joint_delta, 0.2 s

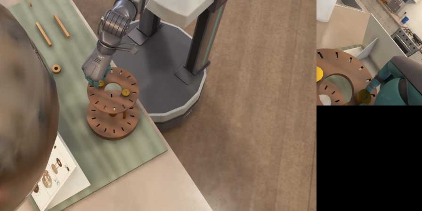R joints -24 112 45 -10 -76 14, 604 228 1172, 0 -1 -100, 99 15 0, 6, tips 13 29 123, 15 65 122, 6 35 81, -8 30 75, -17 32 65. Torso joints 680. Base. Camera 1178 838 2761, -37 -23 -90, -67 74 8

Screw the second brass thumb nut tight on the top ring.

R499500500500500501506t499496500i504504500m500500500r500500500l500500500 B500500500
